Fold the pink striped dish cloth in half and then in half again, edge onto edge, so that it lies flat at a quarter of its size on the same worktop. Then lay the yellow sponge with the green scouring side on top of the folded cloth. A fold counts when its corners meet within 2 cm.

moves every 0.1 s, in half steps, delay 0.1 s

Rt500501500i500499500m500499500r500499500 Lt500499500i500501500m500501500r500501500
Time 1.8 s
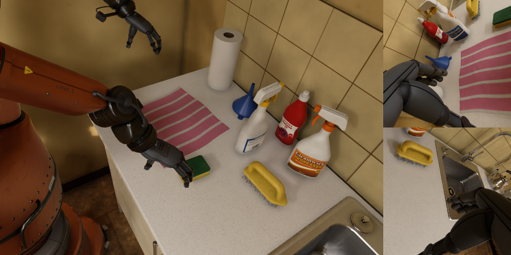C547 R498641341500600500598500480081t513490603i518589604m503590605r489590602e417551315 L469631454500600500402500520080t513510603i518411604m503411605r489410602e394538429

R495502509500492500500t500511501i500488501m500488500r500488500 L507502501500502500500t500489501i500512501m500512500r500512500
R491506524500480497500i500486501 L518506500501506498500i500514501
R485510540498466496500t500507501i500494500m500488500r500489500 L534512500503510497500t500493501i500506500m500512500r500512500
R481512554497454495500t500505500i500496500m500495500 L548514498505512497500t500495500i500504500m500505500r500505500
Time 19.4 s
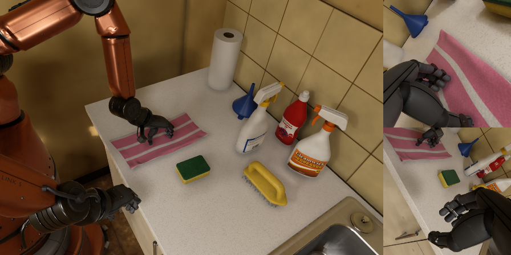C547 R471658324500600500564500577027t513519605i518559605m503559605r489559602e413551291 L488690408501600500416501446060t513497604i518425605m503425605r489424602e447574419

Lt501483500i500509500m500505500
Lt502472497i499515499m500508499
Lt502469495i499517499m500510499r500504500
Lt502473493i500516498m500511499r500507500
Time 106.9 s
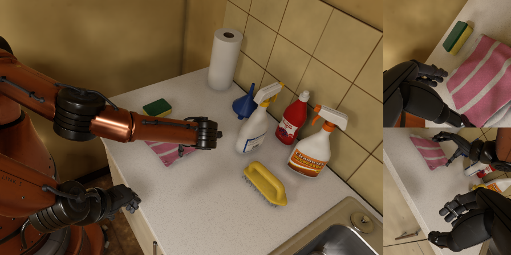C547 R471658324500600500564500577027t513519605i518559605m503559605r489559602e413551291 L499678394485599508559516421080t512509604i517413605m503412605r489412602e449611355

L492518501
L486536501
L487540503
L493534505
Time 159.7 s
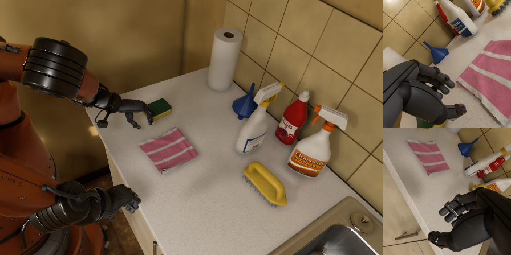C547 R471658324500600500564500577027t513519605i518559605m503559605r489559602e413551291 L473676413535594498410534474027t512481605i518441605m503441605r490441603e448588359

L482508547506556489500e558604584
L484512547506556489500e546592598
L487516544506556489500e535562615
L489518545505556488500e525534627
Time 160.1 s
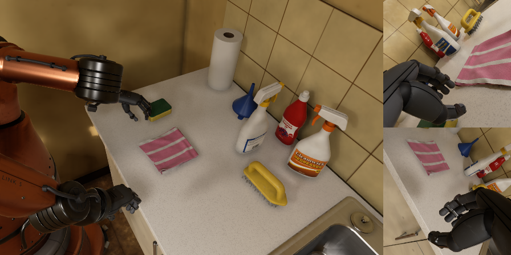C547 R471658324500600500564500577027t513519605i518559605m503559605r489559602e413551291 L469678421539592489409540509027t512481605i518441605m503441605r490441603e457603374

L490520544506554489500e511514624
L495518535505544491500e502498601
L498514522502532494500e497500570
L497508510503518497500e498500534
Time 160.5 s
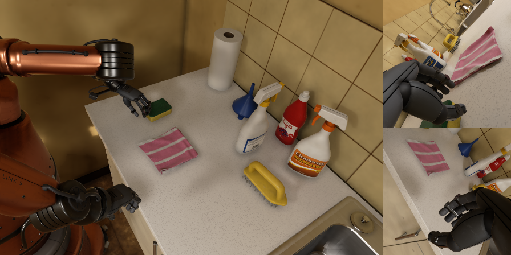C547 R471658324500600500564500577027t513519605i518559605m503559605r489559602e413551291 L468682429539589478421545542027t512481605i518441605m503441605r490441603e460607399

hold
hold
R509500518498492499500 L503496490504502501500t500501500i500499500m500499500r500498500
R519502539499482494500 L505494478510504503500e499472479
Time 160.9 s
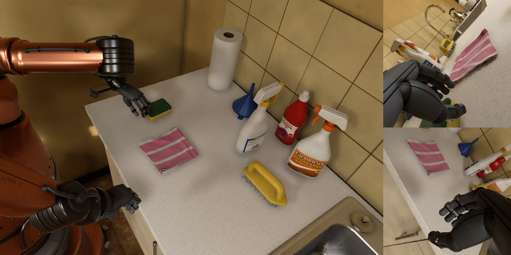C547 R471658324500600500563500577027t513519605i518559605m503559605r489559602e413551291 L468683429539589477424545547027t512481605i518441605m503441605r490441603e459607403

R530506558501472493500 L507494467515504504500m500499500e498456467
R535508571499464492500 L508494460517504504500e496448461
R533512577499462489500 L507494457520504504500e492446460
R530514580500462490500 L509494455520506504500e489444457
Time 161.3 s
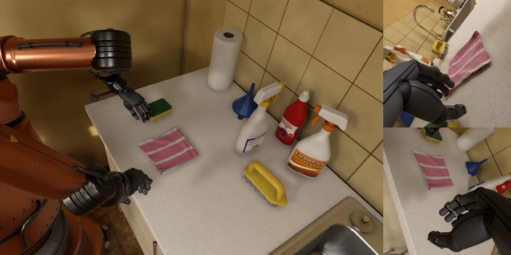C547 R479660340507600500541497591027t513519605i518559605m503559605r489559602e421557300 L469682421535593488425536555029t512481605i518440605m503440605r489439603e459596394

R529520578500462490500 L507496454519506505500e487448453
R528524575499464489500 L507496454519506505500e485460446
R527528577500464487500 L508498452519506505500e483472436
R523530579502462488500 L507500454519506505500e481480429
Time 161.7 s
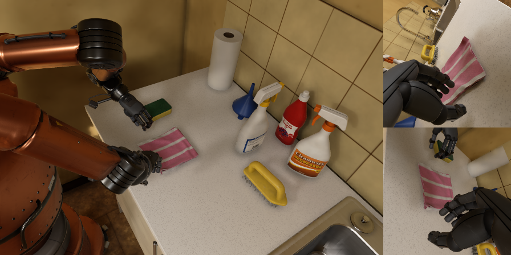C547 R485664355513599503517495598027t513519605i518559605m503559605r489559602e427563308 L471681412532595498426526562029t512481605i518440605m503440605r489439603e456589386

R521536578500462490500 L509504455520504504500e478484427
R523542576500462490500 L507506457520504504500e476488428
R522552568500462490500 L508512460520506504500e475494433
R518560557499464489500 L508516462519506505500e476500438
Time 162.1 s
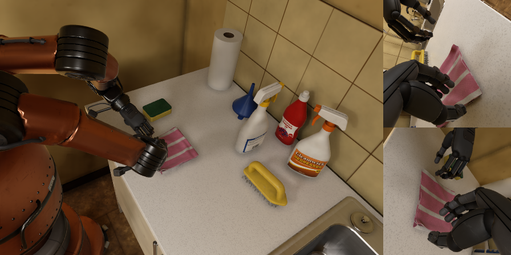C547 R490673372519598508487494599027t513519605i518559605m503559605r489559602e434577319 L472682403529595512428514568029t512481605i518440605m503440605r489439603e452585371

R509556536500470490500 L506518471515504504500e481508451
R500542518501478493500 L503516481512502502500
R498526506 L499510492507502501500
hold
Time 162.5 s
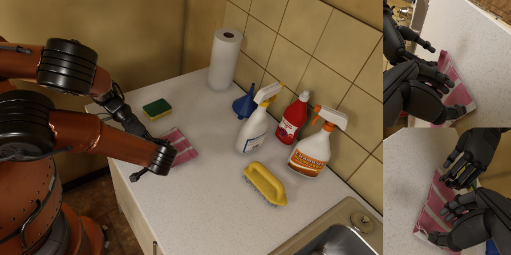C547 R492685379523597512467496594027t513519605i518559605m503559605r489559602e439593326 L473686398527594521430504571029t512481605i518440605m503440605r489439603e447586359

R499500502500500500500
L500500500
R500500500
R504506495
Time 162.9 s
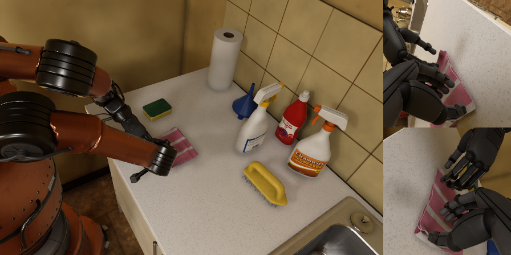C547 R492685379523597512467496594027t513519605i518559605m503559605r489559602e439593326 L473686398527594521430504571029t512481605i518440605m503440605r489439603e447586359

R505514494
R504516495498500499500
R500512500497500497500
R497510503
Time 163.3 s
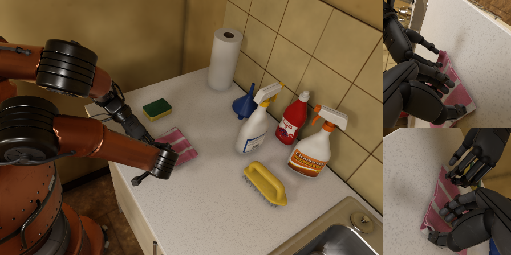C547 R493687378523597511467497594027t513519605i518559605m503559605r489559602e439595326 L474686398527594521430504571029t512481605i518440605m503440605r489439603e447586359

R496506505502500501500t500502500i500499500r500498500
R497502500t500507498i500497499m500498499
R501502496t500506500i500495500m500495500r500496500
R504500493t500504500i500498500m500499500r500495500
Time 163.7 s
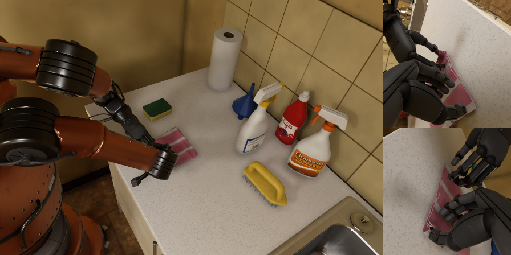C547 R492689379523597512467497594022t513523604i518557605m503558605r489557602e439596327 L474686398527594521430504571029t512481605i518440605m503440605r489439603e447586359

R503500490t501508498i500496499m500498499
R503500490t500504500i500495500m500495500r500495500
R502500491i500496500m500496500r500495500
Rm500496501r500495500
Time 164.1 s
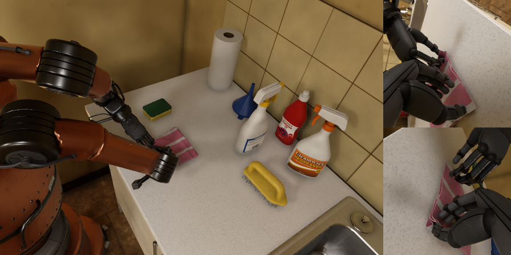C547 R493689377523597512467497594010t513529604i518551605m503552605r489551602e440597326 L473686398527594521430504571029t512481605i518440605m503440605r489439603e447586359

R500498497t500502500i500496500m500495500r500495500
Rt500504500m500495500r500495500
Ri500496500m500495500r500495500
Rt500504500i500495500m500495500r500495500
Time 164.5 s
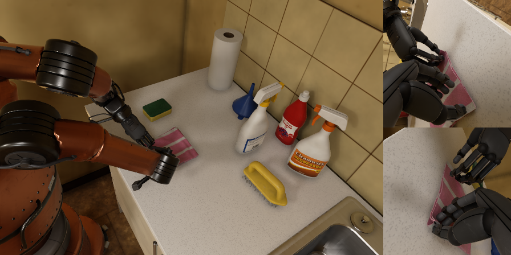C547 R493689376523597512467497594003t513532604i518548605m503547605r489545602e440596325 L473686398527594521430504571029t512481605i518440605m503440605r489439603e447586359

Rt500504500m500495500r500495500
Rt500504500i500495500m500494500r500495500
Rt500505500i500494499m500494499
Rt500506499i500493498m500494499
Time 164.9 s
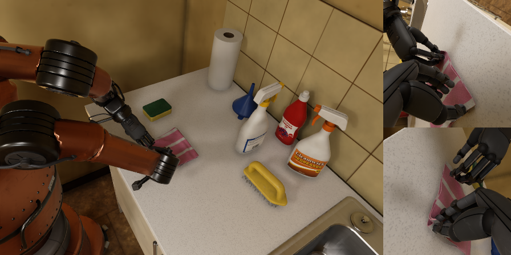C547 R493689376523597512467497594000t513533605i518545606m503543606r489539602e440596325 L473686398527594521430504571029t512481605i518440605m503440605r489439603e447586359

Rt500508499
Rt500511496i499493497m500497498
Rt501520492i498489496m501495497
Rt502526488i497485493m501493496
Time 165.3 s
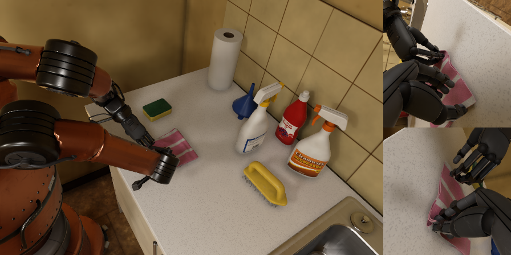C547 R493689376523597512467497594000t513534606i519544606m503539605r489538602e440596325 L473686398527594521430504571029t512481605i518440605m503440605r489439603e447586359

Rt502525489
L503506497
Ri496486494 L509518489
Rt504518491 L509522489
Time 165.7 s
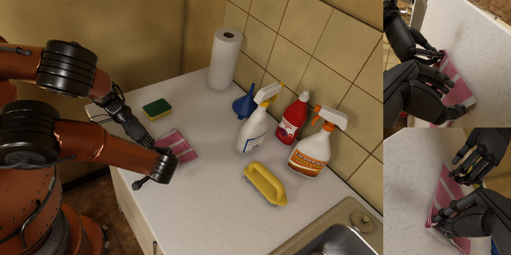C547 R493689376523597511467497594000t511541603i521542605m502537605r489538602e440596325 L474687398527594521430505571029t512481605i518440605m503440605r489439603e447587359

L505520494
R497500500t505517492 L501514498
Lt501498500m500501500r500502500
L501510498t501494499i500501500r500506500
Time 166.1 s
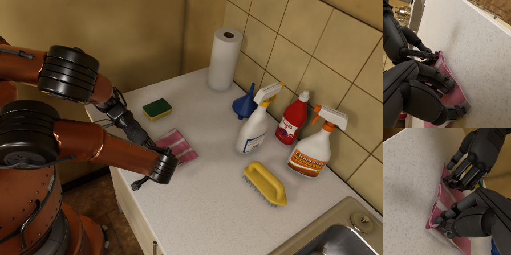C547 R493689376523597512467497594000t509542603i516544606m502540606r489538602e440596325 L475690396528594521430505571028t511481604i517441605m503440605r489439603e448589359

L503512497t502487497i500505499m500503499
L504510495t503480494i500509498m500505498
L504510495t503482494i500508498m500506498
L504508495t502488496i501507499r500502500
